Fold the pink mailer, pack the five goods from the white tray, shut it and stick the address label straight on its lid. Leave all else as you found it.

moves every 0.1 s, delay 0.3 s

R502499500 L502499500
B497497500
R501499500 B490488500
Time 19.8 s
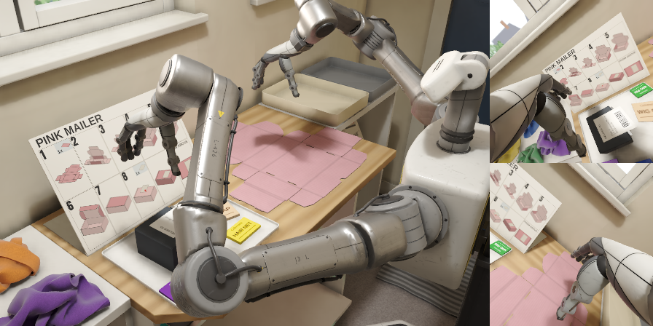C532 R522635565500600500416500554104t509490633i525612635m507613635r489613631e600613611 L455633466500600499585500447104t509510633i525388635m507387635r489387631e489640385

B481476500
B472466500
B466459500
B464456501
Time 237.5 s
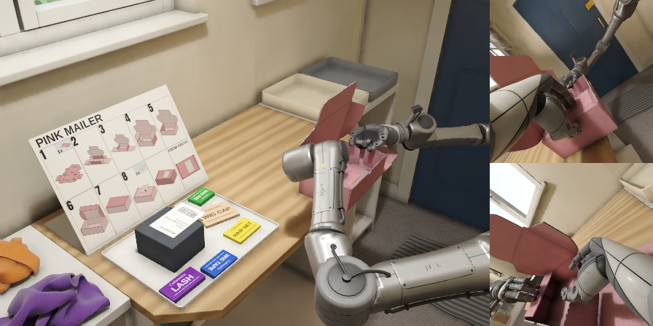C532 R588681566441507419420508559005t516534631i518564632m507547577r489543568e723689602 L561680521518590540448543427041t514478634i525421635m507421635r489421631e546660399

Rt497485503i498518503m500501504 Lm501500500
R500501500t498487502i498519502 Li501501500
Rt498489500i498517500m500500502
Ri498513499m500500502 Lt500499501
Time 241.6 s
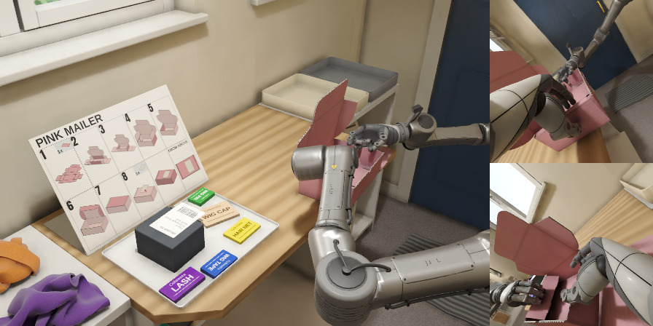C532 R588680567441507419420507559032t513517634i516585636m507547580r489543572e723689602 L562685521510594534450534420040t514478634i525421635m507421635r489421631e545657399

L500502500495500503500t500495499i500503500m500502499
Ri500499499 L500502500495500504500t500495499r500501500
L500502499495500504500t500495499i500504499r500501500
Ri499500500 L500502499495500504500t500496500m500503500r500502500
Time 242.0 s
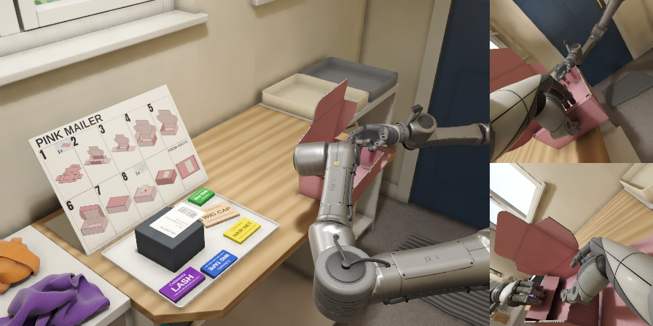C532 R588680567441507419420507559033t513517634i516585636m507547580r489543572e723689602 L561686521507596528449527419038t514475634i525420635m506421635r489425631e545654401

L500502499494500503500t500496500i500503500
L501501499494500503500t500497500
Rt500501500 L501501499495500504500t500497499i500503500m500503500r500501500
L501502499496500503500t500496499i499504500
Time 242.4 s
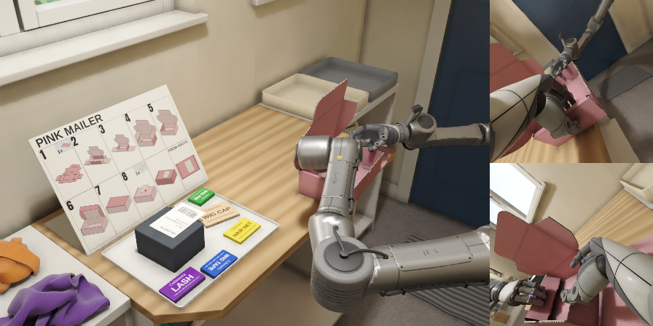C532 R588680567441507419420507559033t513517634i516584635m507547580r489543572e723689602 L561687520502598520447518417031t515471633i525424634m507424635r489427631e544652404

Ri500501500 L501502499497500502500t499497500m500503500r500502500
L500502499498500502500t499496500
L500501499498500501500t499494499i500503499m500503500
Lt499492498i500505499m500503499r500502500
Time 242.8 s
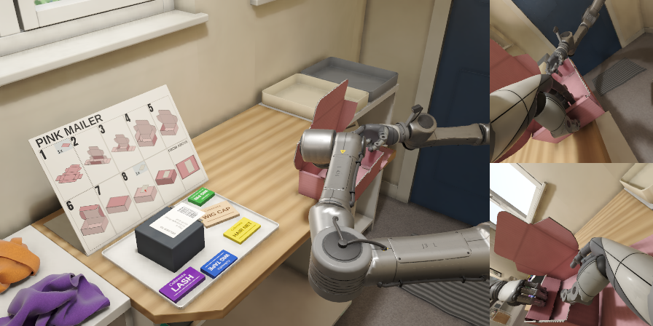C532 R588680567441507419420507559032t513517634i516584635m507547580r489543572e723689602 L561688520498599513447510416027t515469633i524426635m507426635r489428631e544649407

Lt499492498i500505499m500504499
Rt500499500 Lt499495499i500503500m500502500
L501500499t498497499i500501500
Lt498500500i500499500
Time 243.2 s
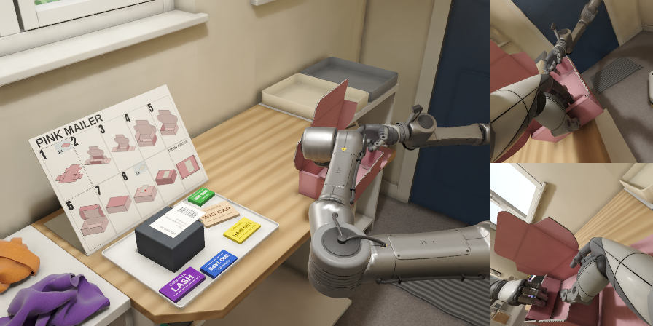C532 R588680567441507419420507559032t513517634i516584635m507547580r489543572e723689602 L561688520497599511447507416022t516467633i524429635m507429635r489430631e543649408

L501500499500500501500t498498500i500501500r500501500
L501501499498500502500t499490497i500505499m500503499r500502499
L500502498496500502500t500484495i499508498m500504499r500503499
L501502498496500503500t499484495m500504499
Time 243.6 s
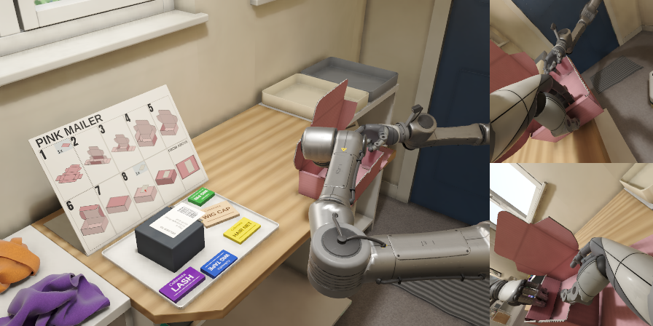C532 R588680567441507419420507559032t513517634i516584635m507547580r489543572e723689602 L561688520496599511447507416023t516468634i525428635m507429635r489430632e543649408

L501502499496500503500t499485496i499508498m500505499
L501502499496500503500t498486496i500508498m500506499r500503499
L501503498496500503500t498485495i500509497m500506498
Lt498484494i499510497m499507498
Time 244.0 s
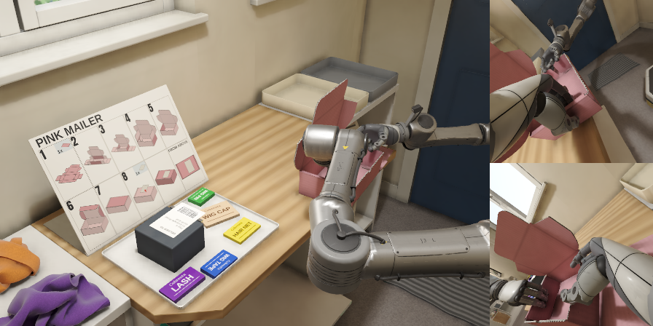C532 R588680567441507419420507559033t513517634i516585635m507547580r489543572e723689602 L561689519492600505446500416015t517463632i524431634m507431635r489432631e543647410

Lt498483494
L500503498t498483494
Lt498483494m500506498
Lt498483494r500501500
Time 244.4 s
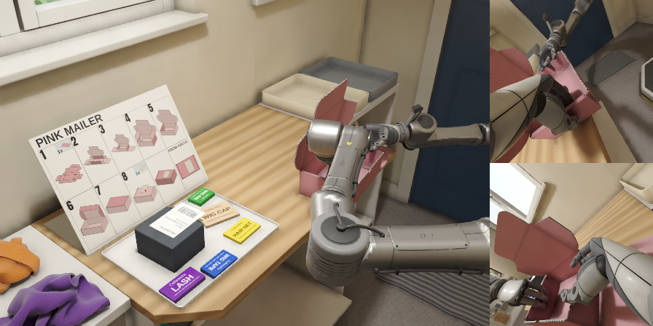C532 R588680567441507419420507559033t513517634i516585635m507547580r489543572e723689602 L561689519490599502446496416015t516463633i525432634m506432635r489433630e543646412

Lt498483494
Lt497483494i499509498
Lt497483494r500502500
Lt498477491i499512496m500507497r500503499
L499502498502500499500t499472488i499515495m500509497r500504499
L499501498503500497500t499471488i498516495e500502494
L499501498504500497500t499471487m499510496
L499500498504500497500t499469486i498517494m499511496r500504499
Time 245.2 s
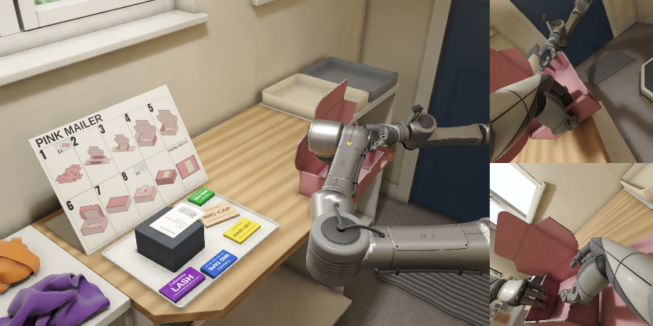C532 R588680567441507419420507559033t513517634i516585635m507547580r489543572e723689602 L561689519490599503446497416014t517463633i525433634m507432634r489434631e543646411

L500499498504500497500t499469485i498517493r500504499
L500499498504500497500t499469485i498517493m500510496r500504499
Lt498473486i498516493m500510496r500504499
Lt497472486
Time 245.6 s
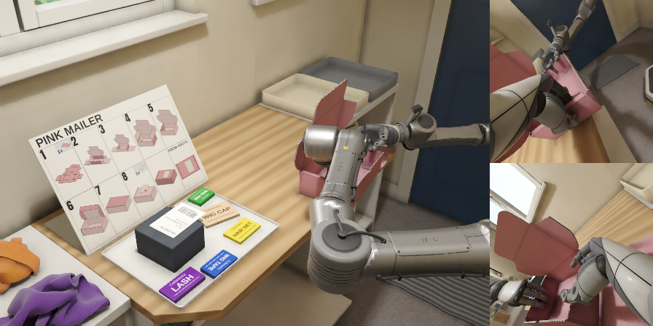C532 R588680567441507419420507559033t513517634i516585635m507547580r489543572e723689602 L561689519495599510446506416004t518456631i524437634m506436634r489436630e543648408

Lt497472486i498517493
Lt497471486m499511496r500504499
Lt497471486
Lt497471486r500505498
Lt496471485
Lt496471485
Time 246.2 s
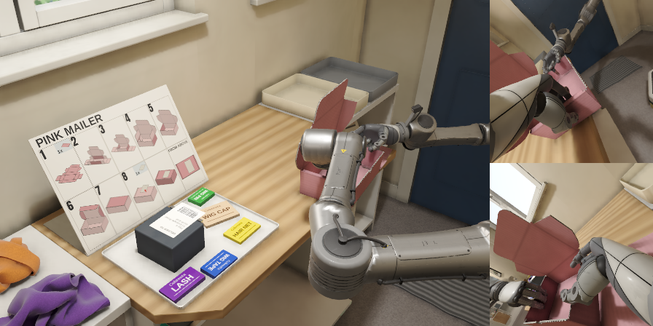C532 R588680567441507419420507559033t513517634i516585635m507547580r489543572e723689602 L561689519496599511446507416003t518457632i526437634m506437634r489436631e544648407

Lt496471485
Lt496471486
Lt495472486
Lt495472486
Lt495472486
L500499498t495472486r500505498
Lt494472486
Lt494472486
Rt500501500 Lt494472486
Lt494472486
L501500499500499501500t493472486
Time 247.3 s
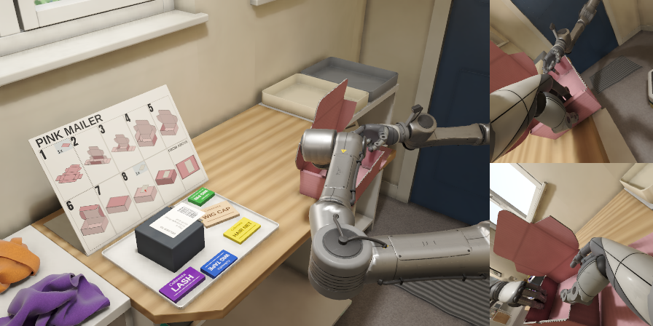C532 R588680567441507419420507559032t513517634i516585635m507547580r489543572e723689602 L561689518496599511446507416003t518457632i526437634m506437635r489437631e544648406

L501501499499499501500t493472486
L502502499498499501500t493472486i496516494r500506498
L502503500498499501500t493472486
L502504500498500502500t492472486
Rt500499500 L501505500497500502500t492472486i498516493m500510495
L501506500497499501500t492471485
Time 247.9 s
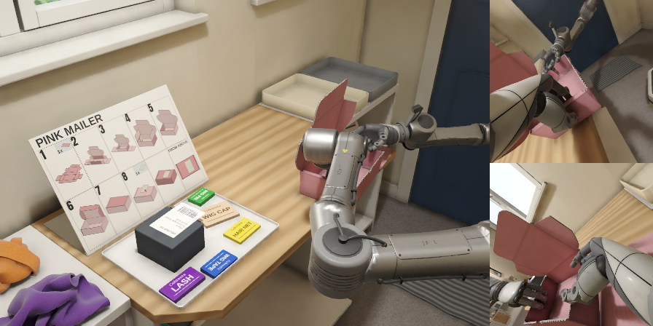C532 R588680567441507419420507559032t513518634i516585635m507547580r489543572e723689602 L561689518494599509447505415003t518457632i525438634m506437634r489437631e544648407

L502508499497499501500t492471485i498515493
Ri499500501 L502509499497499501500t493471485i497514494m500509496
L502510499497499501500t493470485
L502511499497499501500t504468484i498516493r500503499
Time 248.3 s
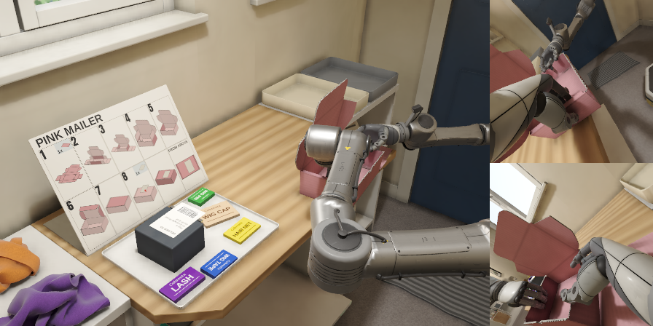C532 R588680567441507419420507559032t513517634i516585635m507547580r489543572e723689602 L561689519492599506447500415003t517458632i525439634m506438634r489438630e543647409

L502512499496499501500t504468484i498516493
Ri500499499 L502514499496500501500t504468484
L502515499497500501500t504468484m499508497
L500500500500500500500t504468484
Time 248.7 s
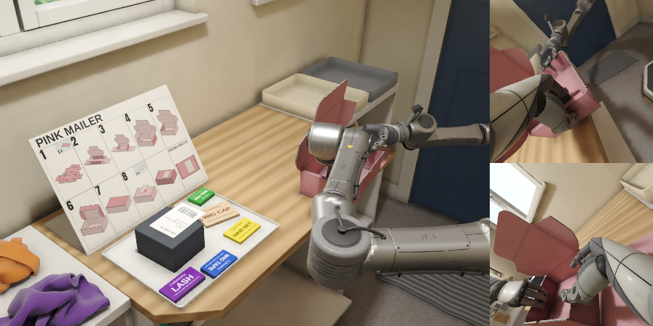C532 R588680566441507419420507559033t513517634i516585636m507547580r489543572e723689602 L561689519490599503448497414003t517458632i525439633m507438633r489438630e543646411

L499500499500500499500t504468484
Ri500501500 Lt504468484
Ri500502500 L501501498t504468484
Lt504468484
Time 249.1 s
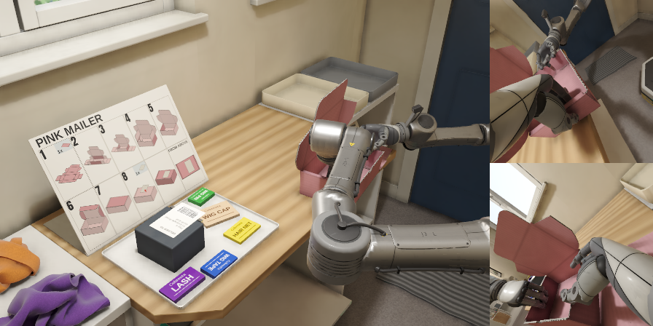C532 R588680567441507419420507559032t513517634i516583635m507547580r489543572e723689602 L561689519489599501448495415004t517458632i523438634m506438634r488438630e543645412

Ri500502500 Lt504468484m499509496
Lt503472487i499514494m500508497
L501500498t501488496i500506498m500503499r500501500
L501499498t500501500i499500500m501500500r500499500
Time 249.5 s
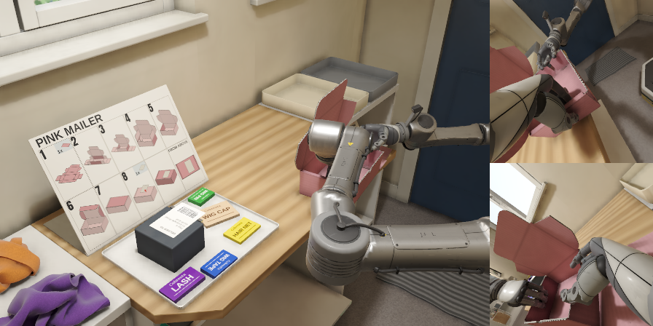C532 R588680567441507419420507559032t513517634i516584635m507547580r489543572e723689602 L561689519489599501448495415003t517458632i523438634m506438634r488438630e543645412

Li499500500m500499500
Li500499500r500499500
L500501499500500499500t500500499m500499500r500499500
L499504499501500498500t500501500i500498500m500498500r500498500
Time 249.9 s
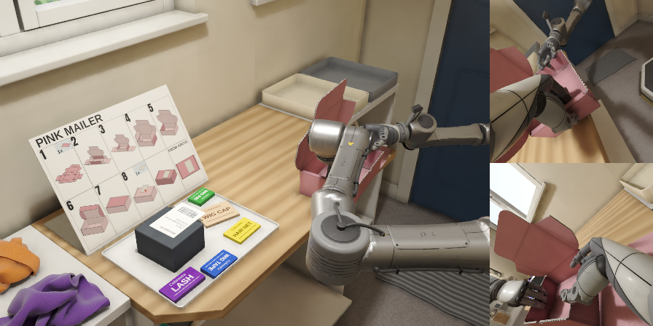C532 R588680567441507419420507559032t513517634i517585635m507547580r489543572e723689602 L561689519489599501448495415007t517460633i523437634m507437634r488437631e543645411

Ri499501500 L499506498t500503500i500497500m500496500r500497500
L499505498502500498500i499497500r500497500
L500505499502500498500m500499500
L500505499502499498500t500503500i500499500r500498500
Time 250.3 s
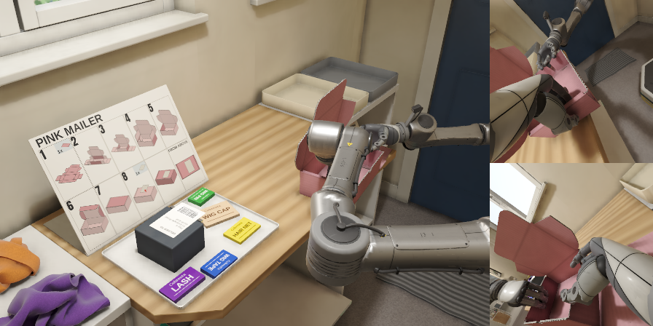C532 R588680567441507419420507559033t513517634i517585635m507547580r489543572e723689602 L561690518491600501448496415010t517461632i524435634m507435635r488435631e543646411

L500505498t499504501i501499500m500499500r500498500
L500505498501500498500i502499501
L500504499502500498500t499503502m500498501
L500502499i501499501r500499501
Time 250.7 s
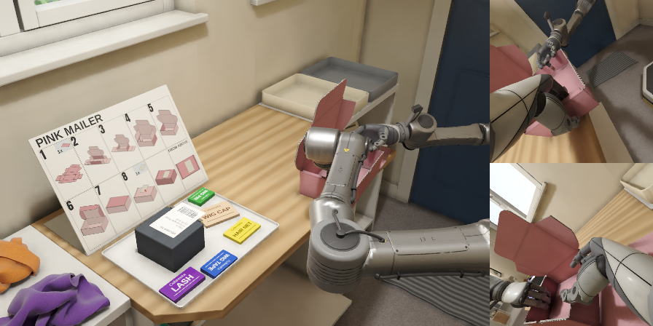C532 R588680567441507419420507559033t513517634i516585635m507547580r489543572e723689602 L561692518493600504449500414016t516464632i523432634m507433634r488432631e543649409

hold
hold
hold
L500500501t501495500i500504500m500504500r500504500
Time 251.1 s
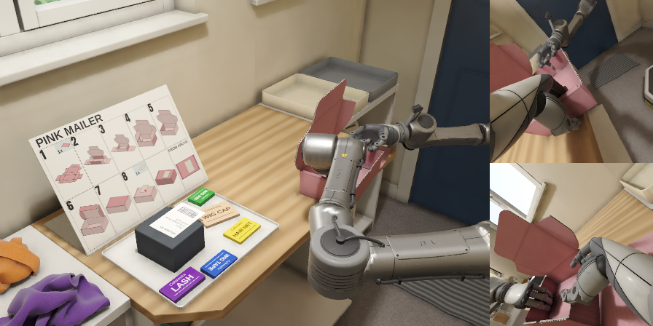C532 R588680567441507419420507559033t513517634i516585635m507547580r489543572e723689602 L561694518495600506449502414022t515468635i525431636m507430635r488430632e543650408

L499500502t501494500i500506500m500505500r500506500
Lt501494500i500506500m500506500r500506500
Lt501495500i500506500m500506500r500506500
Ri499500500 Lt501495500i500501500m500506500r500506499
Ri499500500 L500500499t501495500m500500499r500504499
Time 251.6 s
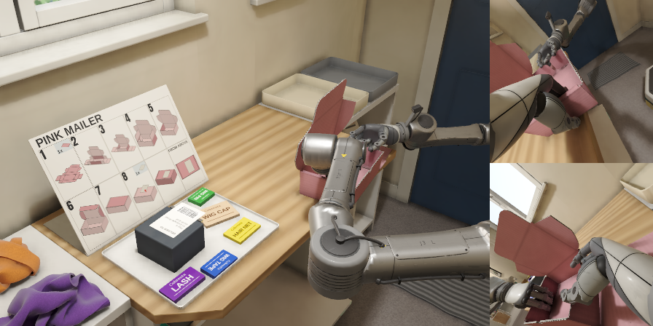C532 R588680567441507419420507559033t513517634i516585635m507547580r489543572e723689602 L560694519495600506449502414013t516463635i525435636m507434636r488434632e543650409

Ri499500500 Lt501486495i498509497m499504498
Ri500500499 Lt503472487i497518493m499509495r500505498
Ri501500500 Lt505462478i496523489m499513493r501507497
Ri500501500 Lt505463480m500512494
